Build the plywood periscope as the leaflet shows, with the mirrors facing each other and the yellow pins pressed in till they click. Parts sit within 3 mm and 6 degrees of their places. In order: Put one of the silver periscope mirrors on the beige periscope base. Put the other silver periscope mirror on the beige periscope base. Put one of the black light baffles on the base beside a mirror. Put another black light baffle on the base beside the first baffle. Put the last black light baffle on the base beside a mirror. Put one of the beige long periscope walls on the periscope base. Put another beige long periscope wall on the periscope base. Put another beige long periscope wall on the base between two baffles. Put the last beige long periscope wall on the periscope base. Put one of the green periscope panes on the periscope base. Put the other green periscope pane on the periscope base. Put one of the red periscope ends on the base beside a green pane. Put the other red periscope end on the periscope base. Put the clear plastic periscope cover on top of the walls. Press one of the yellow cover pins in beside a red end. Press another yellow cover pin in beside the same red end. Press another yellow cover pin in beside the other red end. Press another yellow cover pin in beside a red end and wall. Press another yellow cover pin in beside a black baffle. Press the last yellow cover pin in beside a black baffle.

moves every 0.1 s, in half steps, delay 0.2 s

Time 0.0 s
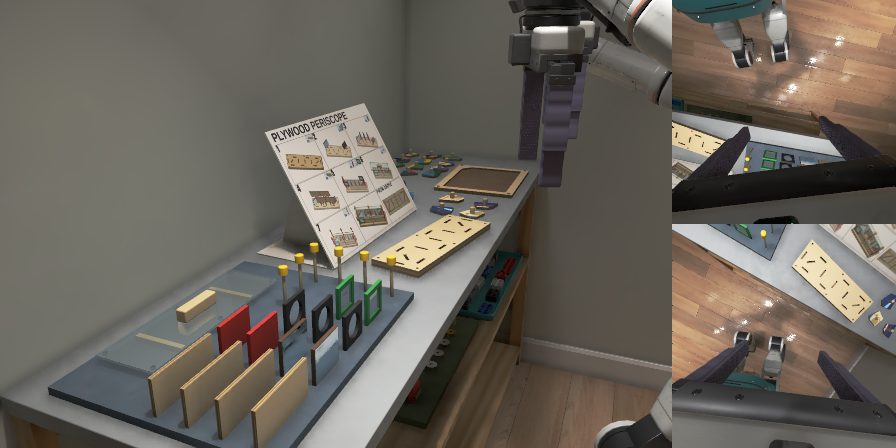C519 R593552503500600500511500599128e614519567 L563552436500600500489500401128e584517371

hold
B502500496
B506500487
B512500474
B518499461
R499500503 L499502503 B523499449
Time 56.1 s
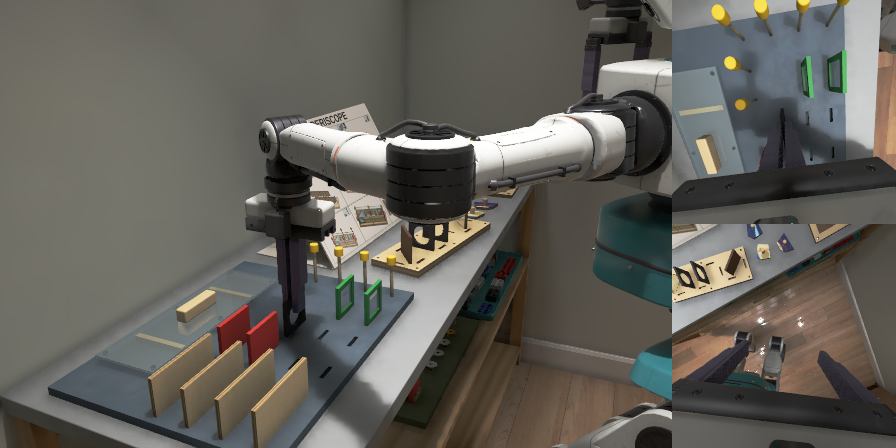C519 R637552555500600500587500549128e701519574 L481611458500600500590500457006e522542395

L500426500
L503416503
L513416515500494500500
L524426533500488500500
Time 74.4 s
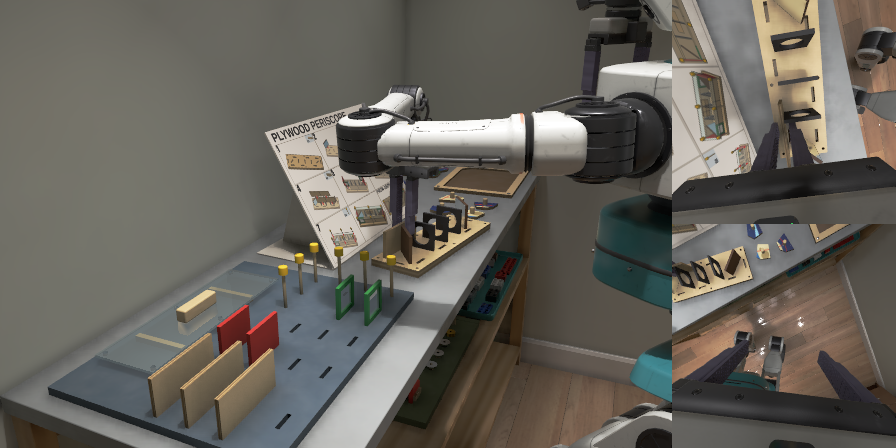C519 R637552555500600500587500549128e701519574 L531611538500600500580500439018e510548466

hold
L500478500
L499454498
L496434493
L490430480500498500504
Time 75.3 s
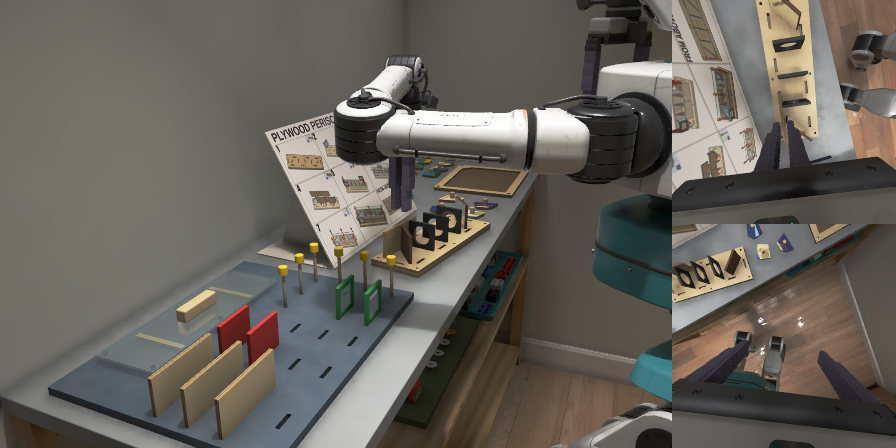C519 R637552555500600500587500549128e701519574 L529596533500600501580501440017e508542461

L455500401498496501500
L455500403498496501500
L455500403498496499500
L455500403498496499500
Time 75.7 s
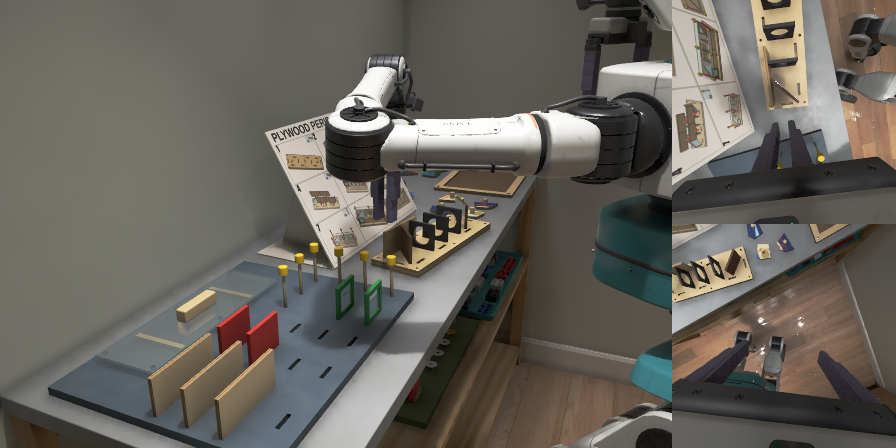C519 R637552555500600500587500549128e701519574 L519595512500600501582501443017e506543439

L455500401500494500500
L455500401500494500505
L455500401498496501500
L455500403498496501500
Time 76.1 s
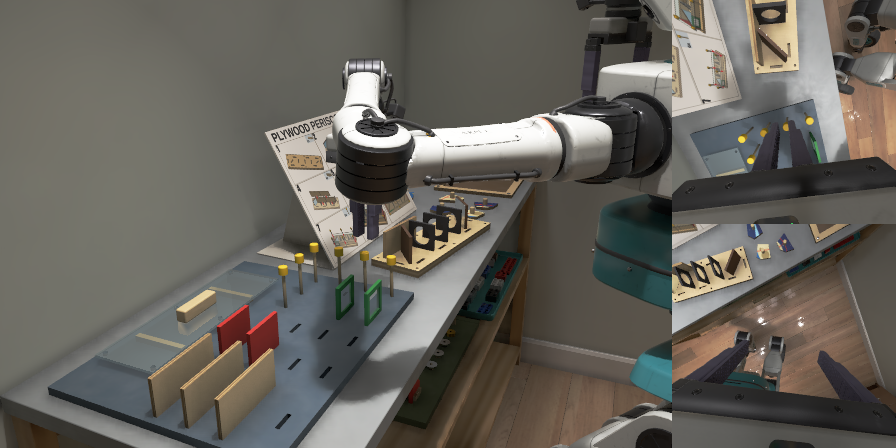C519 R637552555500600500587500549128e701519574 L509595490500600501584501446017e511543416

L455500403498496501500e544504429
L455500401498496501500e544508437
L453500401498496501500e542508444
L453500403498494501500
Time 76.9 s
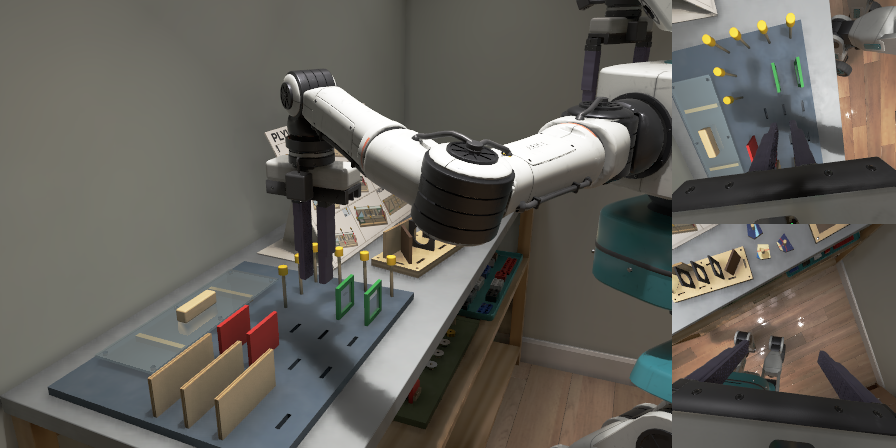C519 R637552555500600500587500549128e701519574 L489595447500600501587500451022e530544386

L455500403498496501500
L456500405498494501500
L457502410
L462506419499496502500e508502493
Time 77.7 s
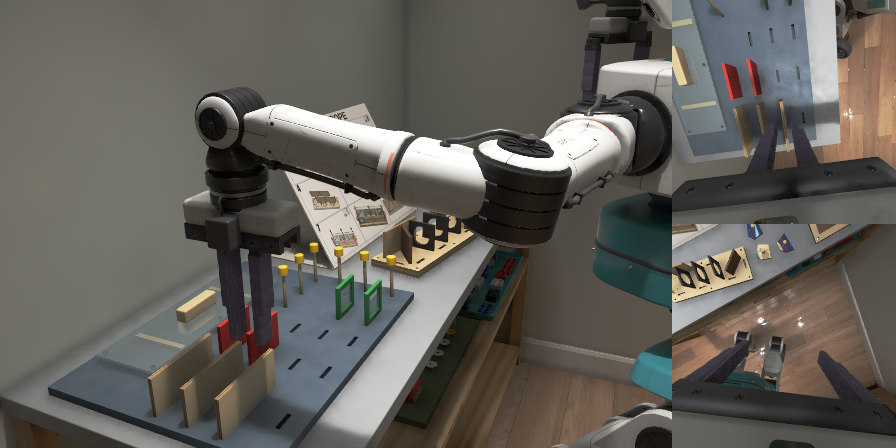C519 R637552555500600500587500549128e701518574 L471597409500600501590500456026e539542379

L499512498
hold
L501500502500500500497
hold
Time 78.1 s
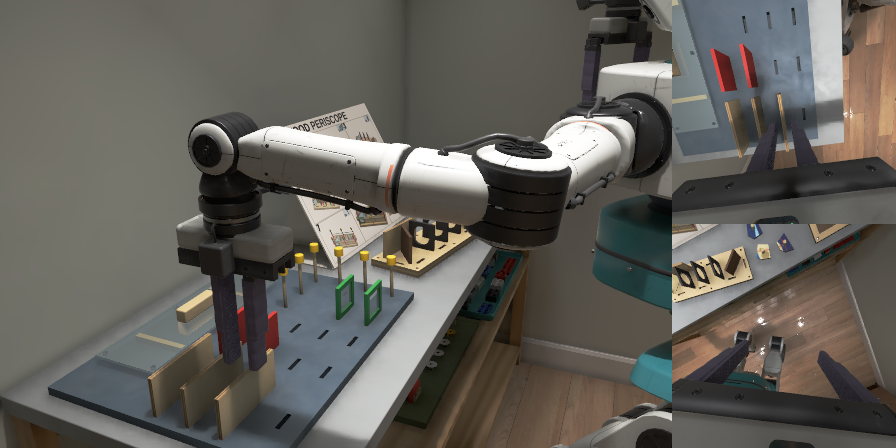C519 R637552555500600500587500549128e701519574 L470602406500600500590500457027e540542379

hold
hold
hold
hold
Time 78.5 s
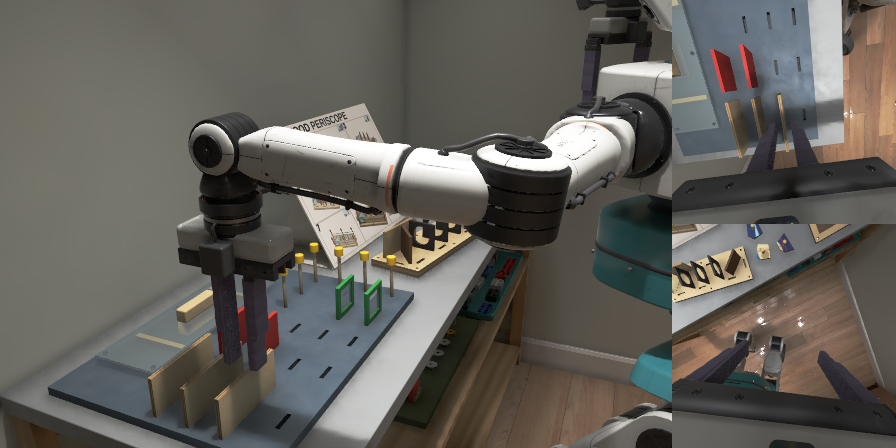C519 R637552555500600500587500549128e701519574 L470602406500600500590500457024e540542379

hold
L498518501
L498536499
L499542498
L500538500
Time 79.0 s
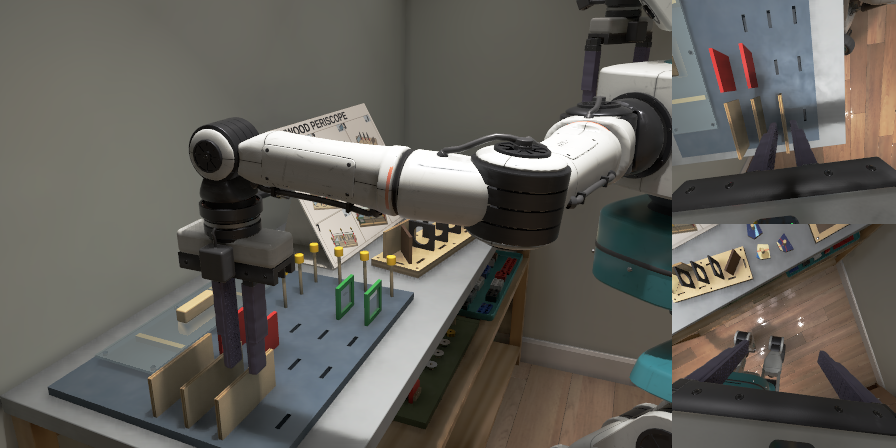C519 R637552555500600500587500549128e701519574 L470603406500600500590500457024e540542379

L500522500
hold
L500500500
L500500500501500502476
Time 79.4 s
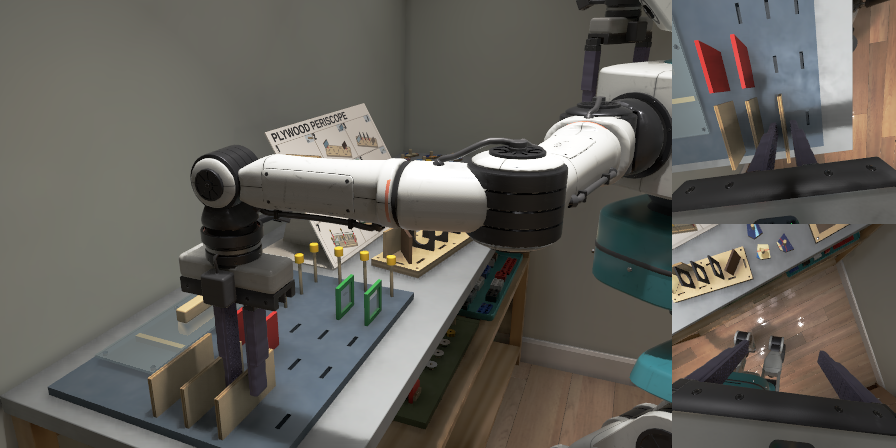C519 R637552555500600500587500549128e701519574 L470611406500600500590500457024e540543379

hold
hold
hold
hold
hold
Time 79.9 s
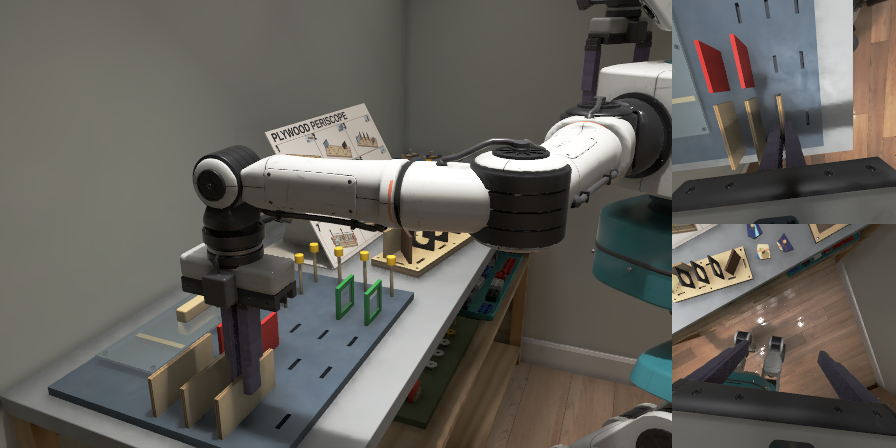C519 R637552555500600500587500549128e701519574 L470611406500600500590501457006e540543379

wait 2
L500474500
L500448500e500500500
L500426500e497496503
L501416502
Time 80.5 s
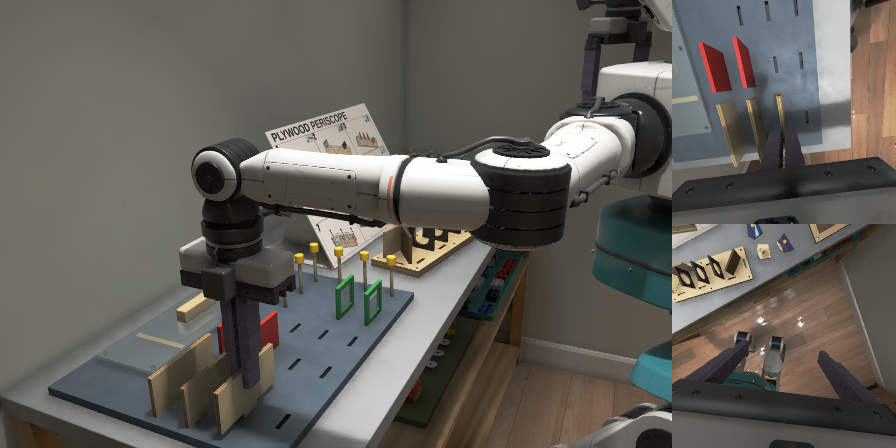C519 R637552555500600500587500549128e701519574 L470607406500600500590501457005e540542379

L499416519e485468513
L496426543498502499500e479450521
L493454575498504499500e471452529
L492484600e461478536
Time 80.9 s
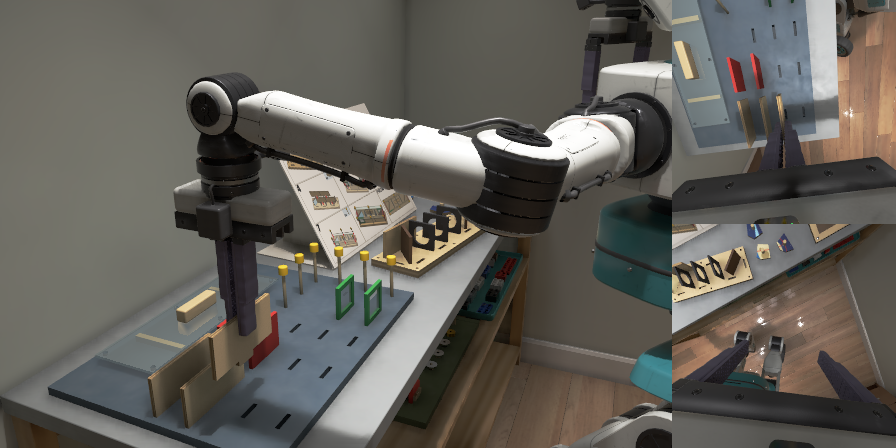C519 R637552555500600500587500549128e701519574 L470592408499600501590501457005e539539380

L495498612502504499500
L499500613502504499500
L505500611502504499500
L513500611500504500500
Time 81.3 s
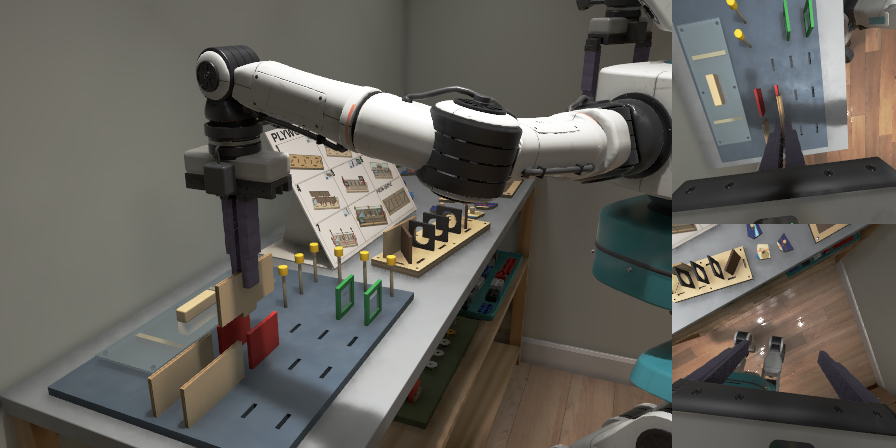C519 R637552555500600500587500549128e701519574 L468586430500600500589500454005e530533388

L521500608501504502500
L527500609501504502500
L537500606502504499500
L542500602501504498500
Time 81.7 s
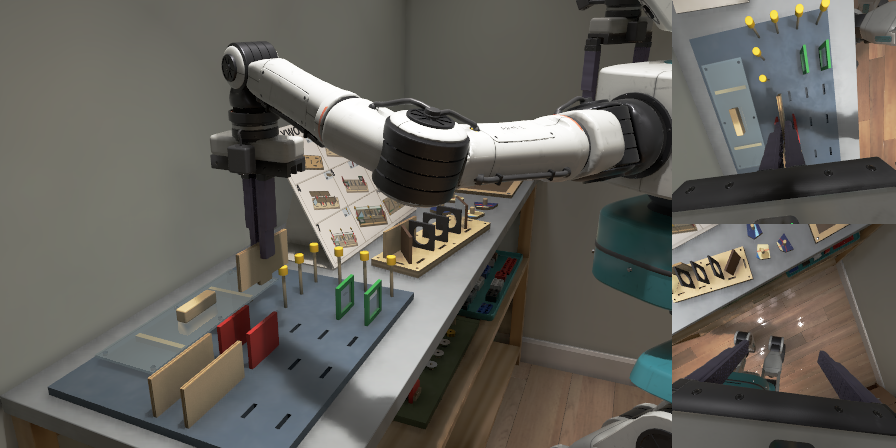C519 R637552555500600500587500549128e701519574 L472586454499600500588500452005e520538398

L549500598502504499500
L555500596500504500500
L562500592500504500500e474518562
L566500591e477512565
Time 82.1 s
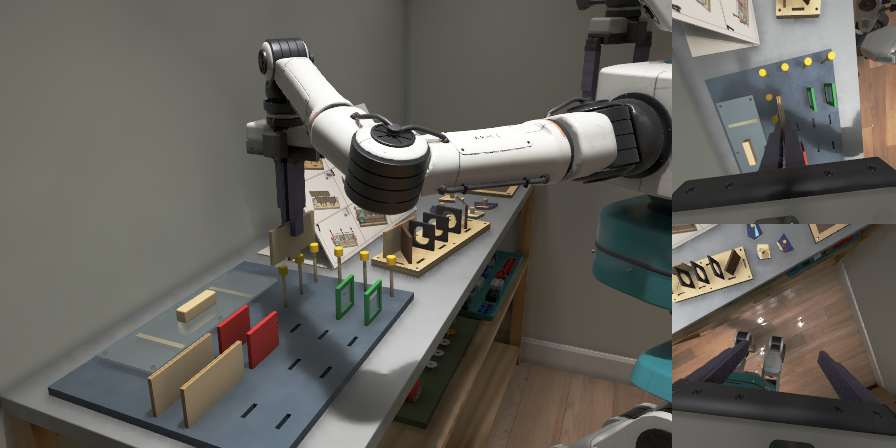C519 R637552555500600500587500549128e701519574 L482586477500600500586500449005e513543411

L569500588502504499500
L569500588
L571500588501504498500e487500577
L571500586499504498500e491486576
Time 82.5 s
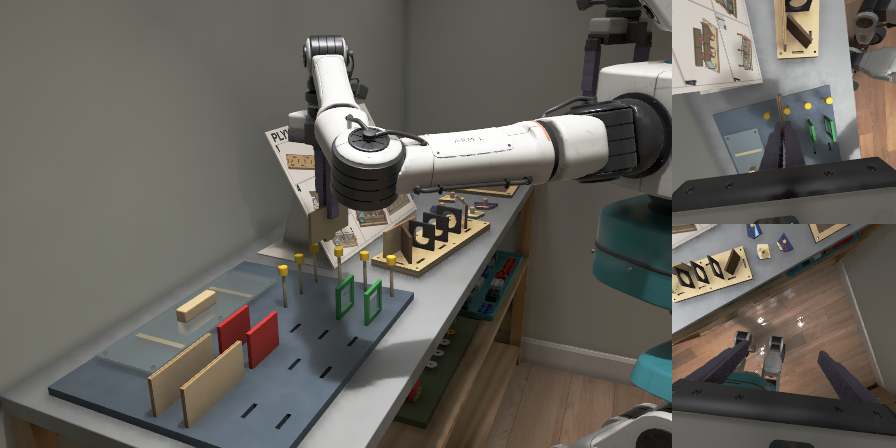C519 R637552555500600500587500549128e701519574 L496586496499600500585501447005e508547426

L569500586502504499500e495476574
Re502498499 L569500588502504499500e501468575
L569500588e506466577
L569500586502504499500e512468584
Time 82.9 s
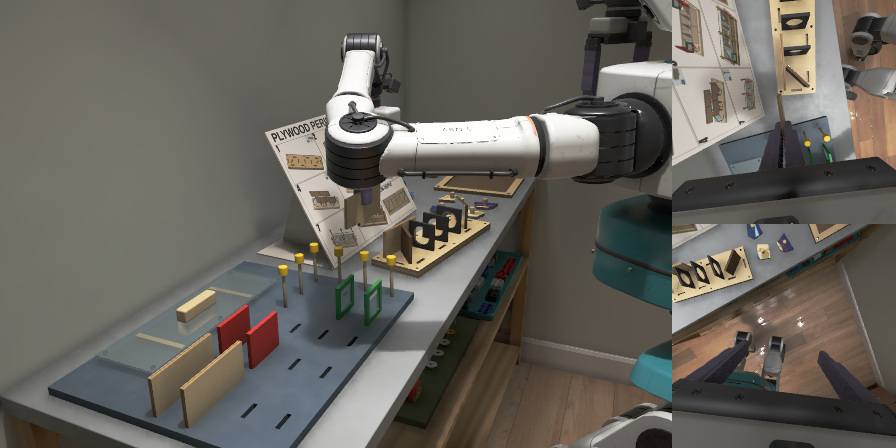C519 R637552555500600500587500549128e701519574 L510586513500600500584500445005e506545443

L571500586e517478589
Re499502502 L569500588502504499500e526486590
L569502588
L569500586502504499500
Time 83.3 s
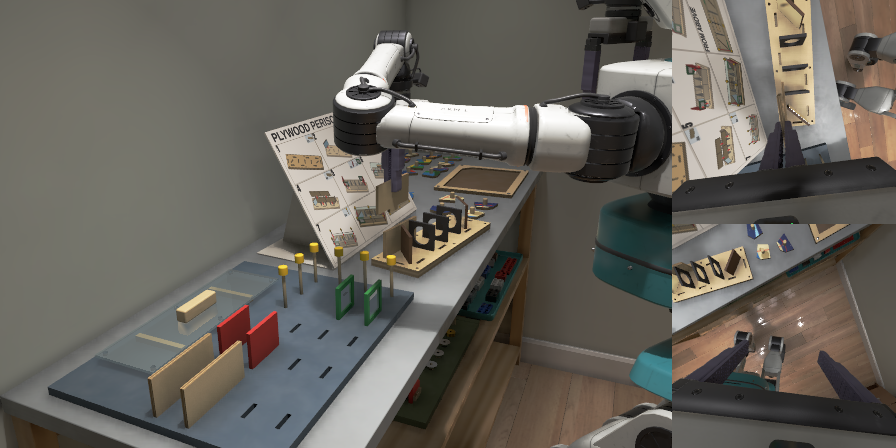C519 R637552555500600500587500549128e701518574 L525586532500600500582500443005e509539462

L565498581
L559502573502502501500
L545514556502502501500
L530526539502502499500
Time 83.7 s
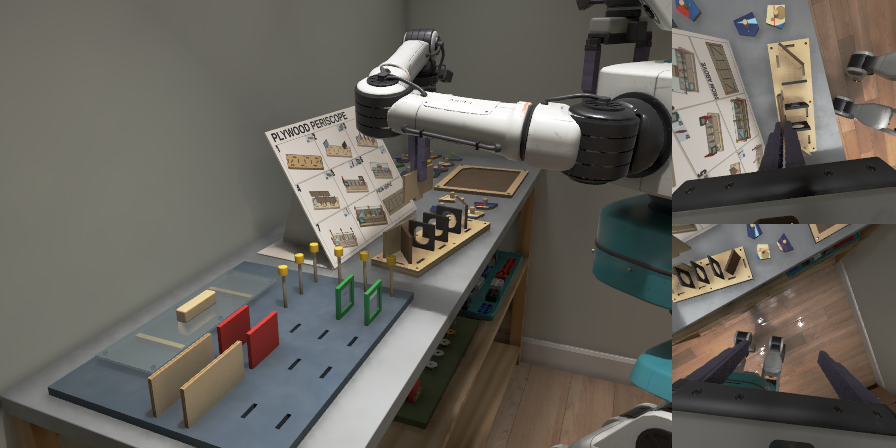C519 R637552555500600500587500549128e701519574 L542586553500600500581500441005e517537482

L514530521
L506524507
L502514501
hold
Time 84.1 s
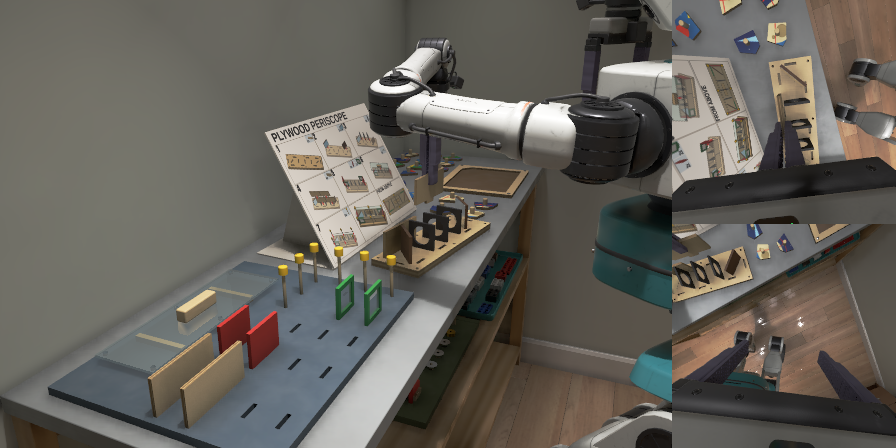C519 R637552555500600500587500549128e701519574 L547591560500600500580500440005e522538490

hold
hold
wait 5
L499518504
L498536507
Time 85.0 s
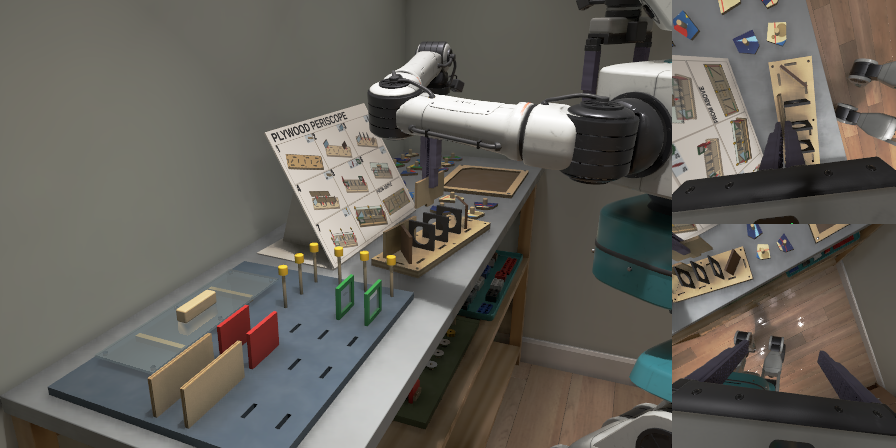C519 R637552555500600500587500549128e701519574 L548592560500600501580500440005e522539490

L499552502498502501500
L501556498
L501548496
L501538496502500499500
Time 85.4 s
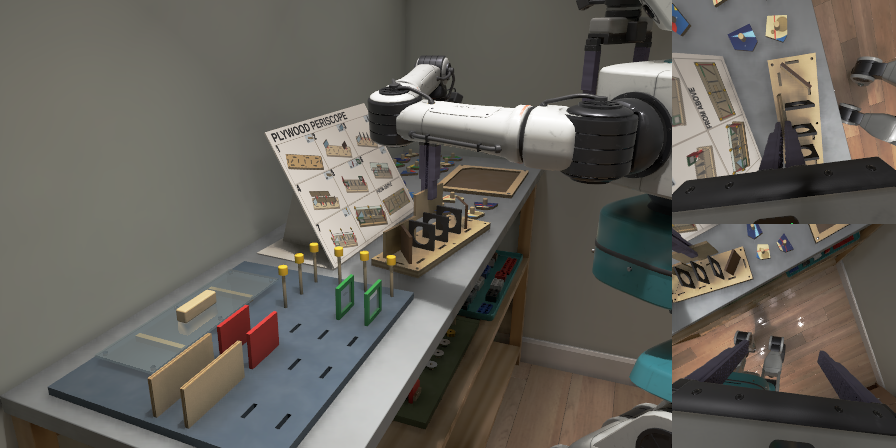C519 R637552555500600500587500549128e701519574 L547599561500600500580500440005e522542491

L501526498
L499520498
L500516500
L498516501
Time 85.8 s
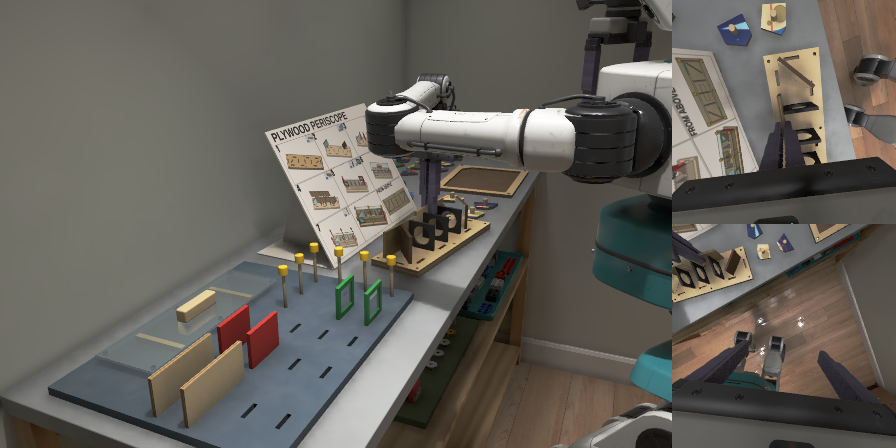C519 R637552555500600500587500549128e701519574 L548608560500600500579500439005e522547489

hold
L500504500
hold
hold
L500504500500500500514
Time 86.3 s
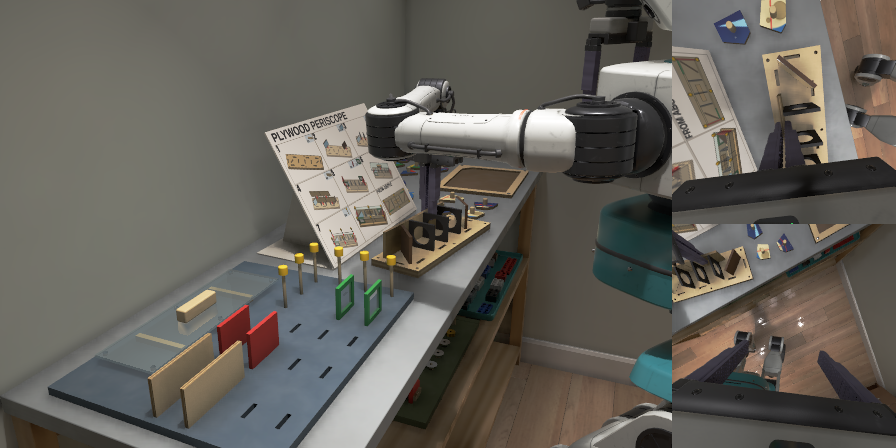C519 R637552555500600500587500549128e701519574 L548610560500600500579500439005e521548489

L500504500500500500508
hold
hold
hold
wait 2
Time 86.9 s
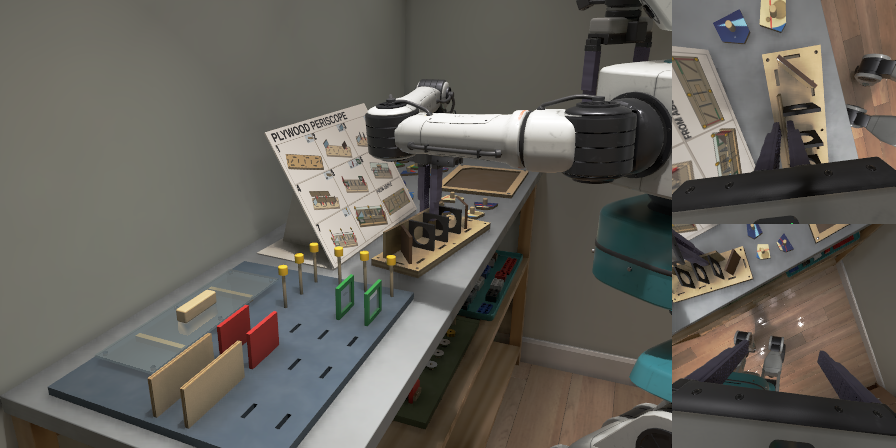C519 R637552555500600500587500549128e701519574 L548611560500600500580500439013e521548489

hold
L498478501
L498454499
L496434493
L490430480500498500504
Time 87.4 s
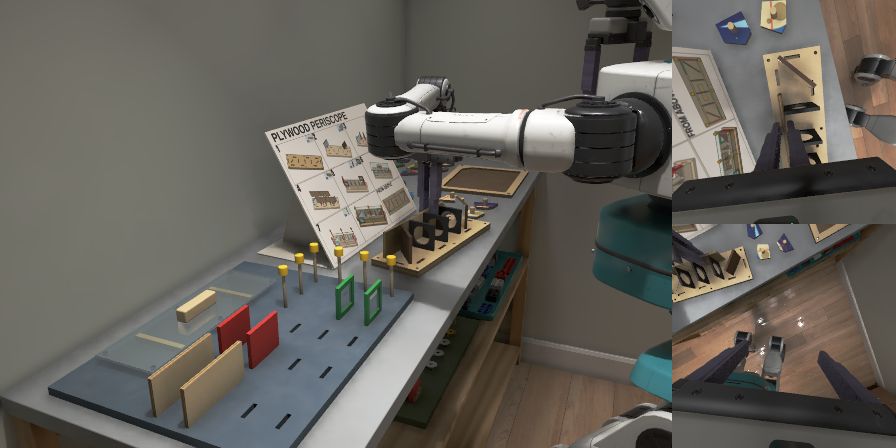C519 R637552555500600500587500549128e701519574 L547607560500600501580500439013e521547489

L471448450
L452474422498498501500
L444492408498496501500
L445498405
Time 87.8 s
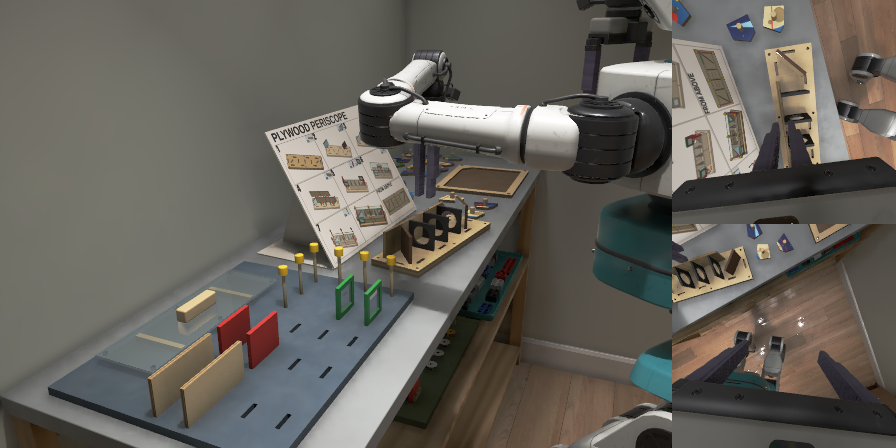C519 R637552555500600500587500549128e701519574 L543595552500600501580501440017e518542485

L446502405498496499500
L443502404498496499500
L443502404498496499500
L443500404498496501500
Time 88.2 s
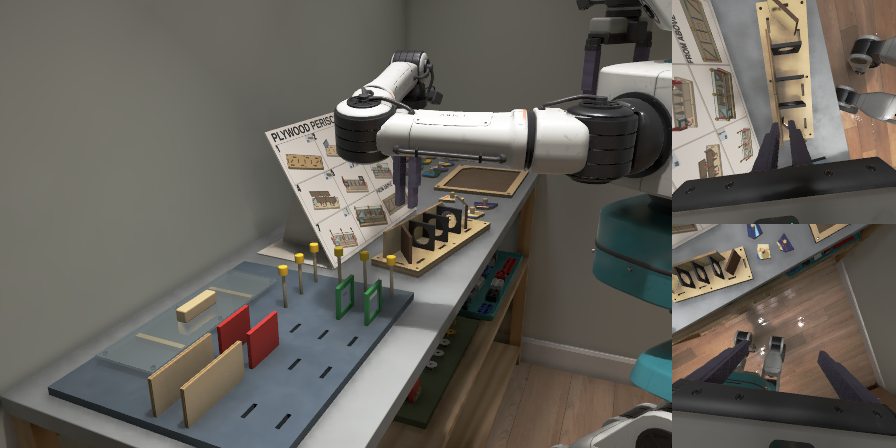C519 R637552555500600500587500549128e701519574 L531595532500600501582501443017e509542464

L444500406498496501500
L444500406500496500500
L443500404
L443500404498496499505
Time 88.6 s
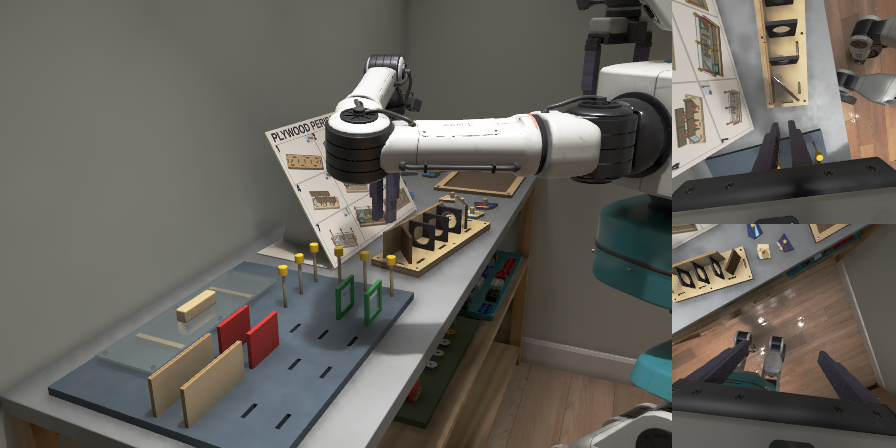C519 R637552555500600500587500549128e701519574 L520595514500600501583501445017e506543441

L444500406
L444500406498496501500
L444500406498496501500
L444500406498496501503
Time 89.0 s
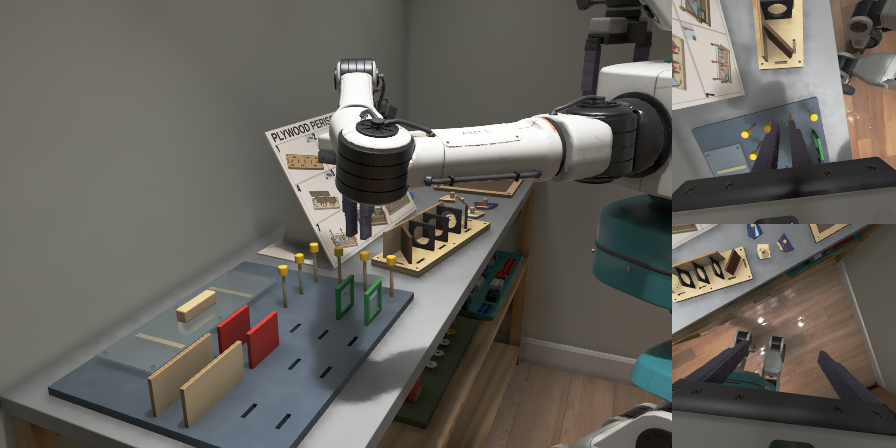C519 R637552555500600500587500549128e701519574 L506595490500600501585500447017e510543419

L444500406498496501500e536500431
L444500406498496501500e536506437
L444500406498496501500e534506446
L443500404498496501500
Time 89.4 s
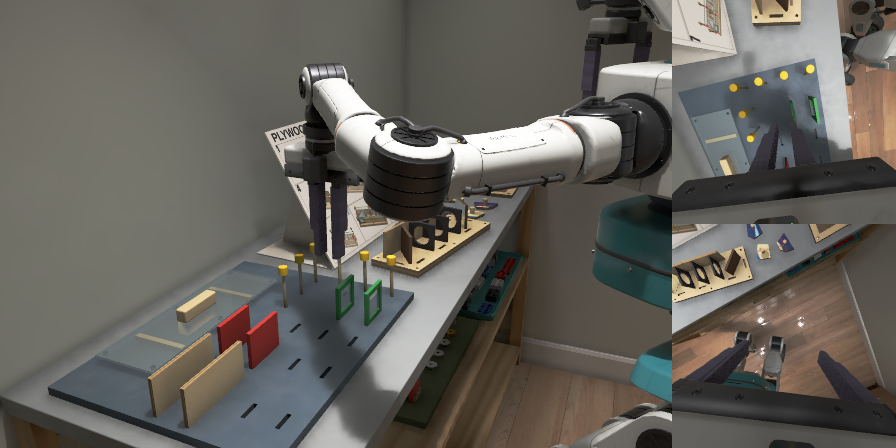C519 R637552555500600500587500549128e701519574 L493595470500600500586500450021e518543402

L443500404498496501500
L444500406501496502500
L444500406501496502500
L444500406498496501503e516502483
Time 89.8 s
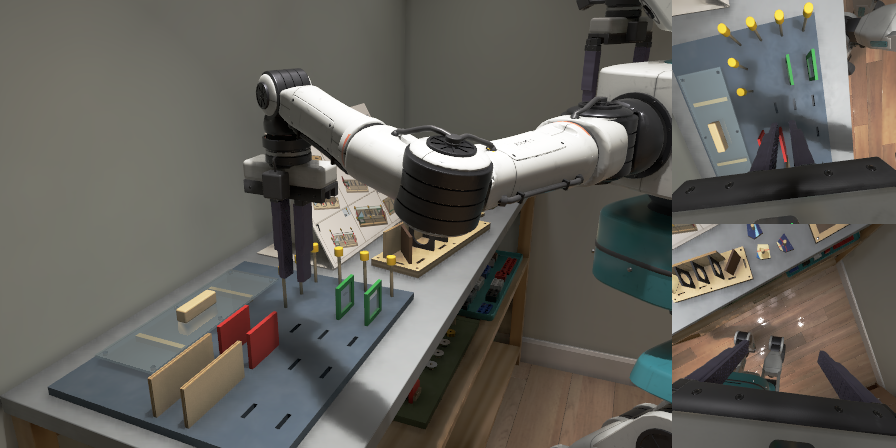C519 R637552555500600500587500549128e701519574 L481595449501600500588500452020e525543392

L444500406498496501500e508504491
L444500408498496501504e507502494
L448502413499496502500e503500497
L452506422
